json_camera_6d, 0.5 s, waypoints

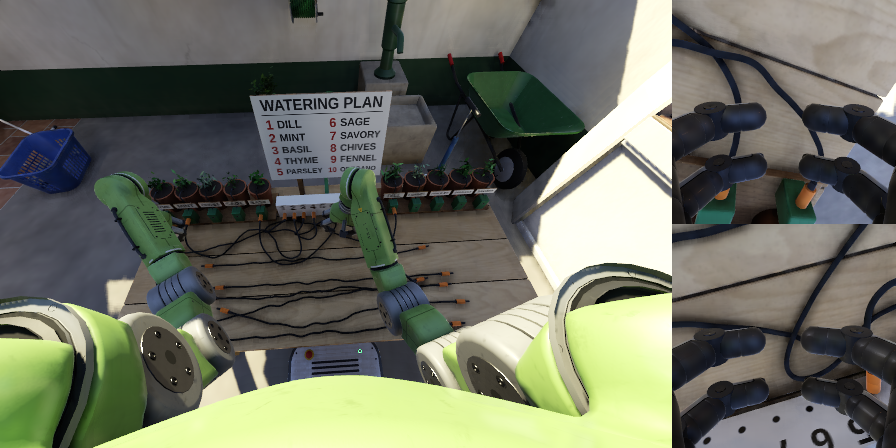R 8 16 773, -19 45 87, -97 -20 -11, 20, tips 18 -18 131, 18 18 131, -18 19 131, -18 -18 131. L -559 52 749, -18 53 83, -90 25 -35, 20, tips 19 18 130, 18 -18 130, -18 -18 130, -18 18 131. Base. Camera 744, 0 -53 -85
{"right": {"position": [0.008, 0.016, 0.773], "rotation": [-0.125, 0.871, -0.476, -0.974, -0.198, -0.107], "gripper": 0.020, "thumb": [0.018, -0.018, 0.131], "index": [0.018, 0.018, 0.131], "middle": [-0.018, 0.019, 0.131], "ring": [-0.018, -0.018, 0.131]}, "left": {"position": [-0.559, 0.052, 0.749], "rotation": [0.396, 0.810, -0.434, -0.901, 0.251, -0.354], "gripper": 0.020, "thumb": [0.019, 0.018, 0.130], "index": [0.018, -0.018, 0.130], "middle": [-0.018, -0.018, 0.130], "ring": [-0.018, 0.018, 0.131]}, "base": [0.000, 0.000, 0.000]}

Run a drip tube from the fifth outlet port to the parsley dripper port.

{"right": {"position": [0.183, 0.048, 0.765], "rotation": [-0.660, 0.661, -0.356, -0.751, -0.581, 0.313], "gripper": 0.020, "thumb": [0.019, -0.018, 0.131], "index": [0.018, 0.019, 0.131], "middle": [-0.018, 0.018, 0.130], "ring": [-0.018, -0.019, 0.130]}, "left": {"position": [-0.476, 0.094, 0.740], "rotation": [0.851, 0.468, -0.239, -0.523, 0.706, -0.478], "gripper": 0.021, "thumb": [0.019, 0.018, 0.130], "index": [0.018, -0.019, 0.130], "middle": [-0.018, -0.018, 0.130], "ring": [-0.018, 0.018, 0.130]}, "base": [0.000, 0.000, 0.000]}
